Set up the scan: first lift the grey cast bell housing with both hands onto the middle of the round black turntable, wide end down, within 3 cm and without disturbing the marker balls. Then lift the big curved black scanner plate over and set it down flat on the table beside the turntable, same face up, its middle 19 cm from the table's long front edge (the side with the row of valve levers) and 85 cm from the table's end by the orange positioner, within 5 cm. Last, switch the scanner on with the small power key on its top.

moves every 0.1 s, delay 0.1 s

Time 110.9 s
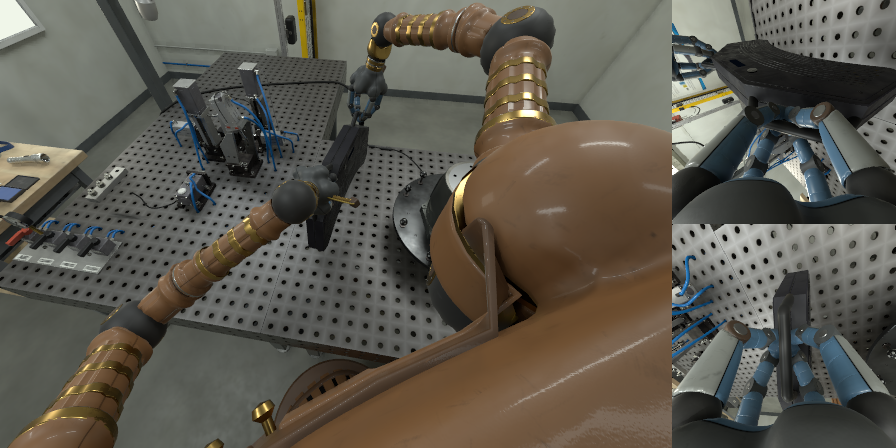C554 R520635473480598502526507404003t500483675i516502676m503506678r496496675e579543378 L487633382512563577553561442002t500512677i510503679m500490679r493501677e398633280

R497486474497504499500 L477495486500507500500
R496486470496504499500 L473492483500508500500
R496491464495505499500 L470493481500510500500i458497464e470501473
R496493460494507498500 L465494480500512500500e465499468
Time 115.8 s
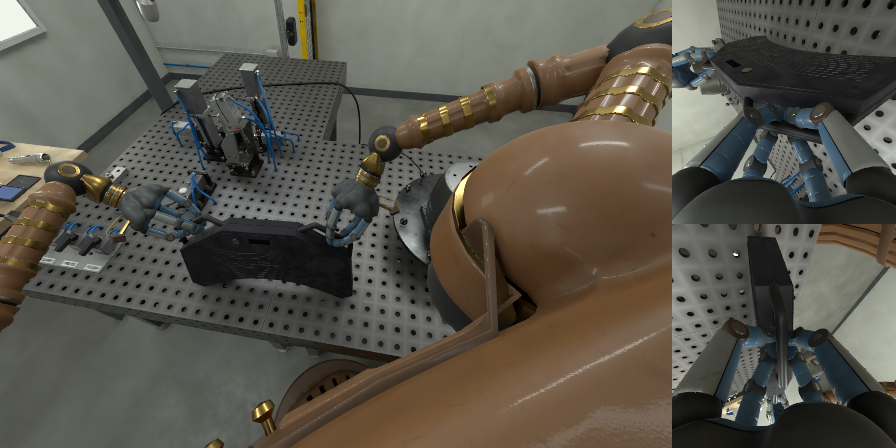C554 R499648348458581459436442449008t500481676i510500677m499508679r492495677e616538356 L400648358576564498457549424002t500510677i509501679m501489679r494499677e353608255

R509508535500508492500r538506467 L495509533496492504500e515487532
R510509533499508492500i465500470 L496511531496492504500e517489532
R512512530499508491500t500522485 L499513529497493505500e518490530
R515515528500508489500 L504516527497493505500e520492529
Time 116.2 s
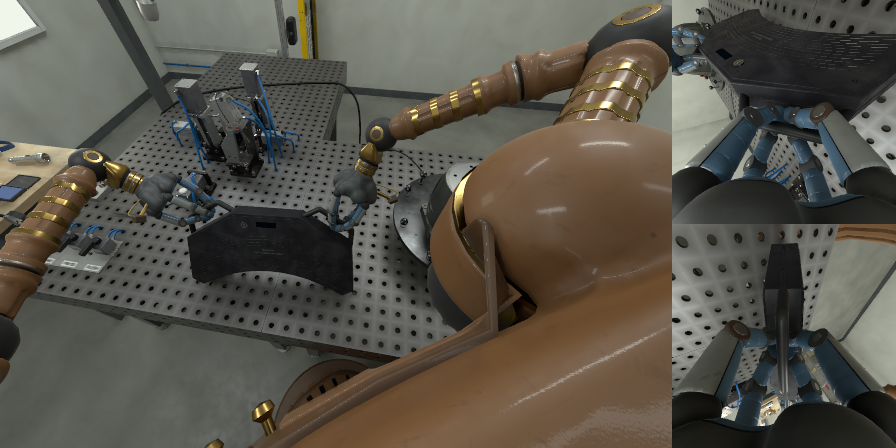C554 R500653363462584462426447458005t500483675i509500676m498507679r494495677e612538360 L400653373573568500463541417002t500510677i509501679m501489679r494499677e360603268

R518518523500507488500 L509520522496493506500e520495527
R521520517499507488500 L512523517495494506500e521498523
R523519508499507489500 L516522509496495506500e516502517
R526518499500506490500e496504504 L519519501496496505500e512505509
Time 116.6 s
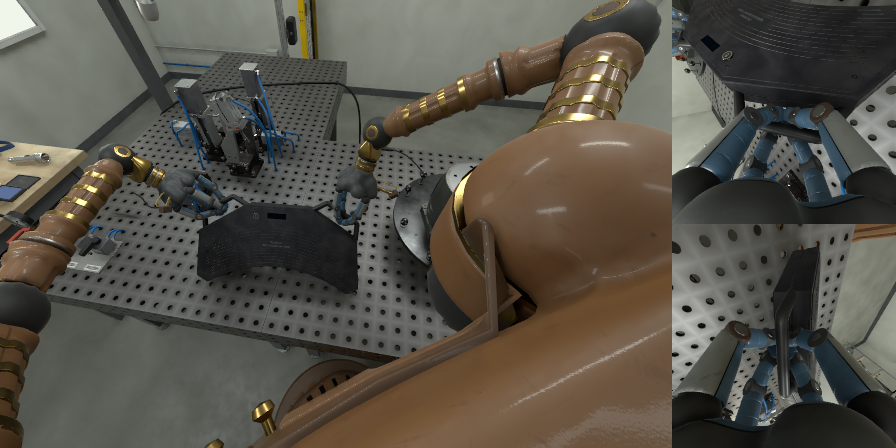C554 R506662373471588464415458468004t500483675i508499676m498507679r494495677e605537365 L405662384568574501467532411002t500510676i509501679m501489679r494499677e368601278

R529515489501505491500e508509497 L524519492497497504500e506508502
R531513483501505493500e513506492 L528517486498498504500
R530510479501504495500i466501471e516509489 L528513482498499503500
R529507477501503495500e518508487 L527510480498500502500
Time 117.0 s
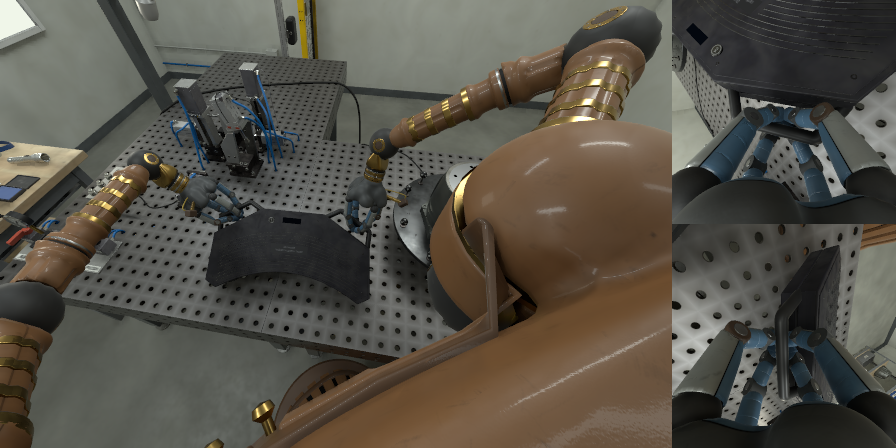C554 R517671369477591465408468476004t500483675i508499675m498507679r494495677e608539363 L416671383562578500468525409002t500510676i509500679m501489679r494499677e369604278

R529505476501503496500 L526507478
R528503475501503497500 L525506476499501501500
R526501475501502497500e520501481 L523504477
R523500477501501497500e522507480 L521502479499501500500
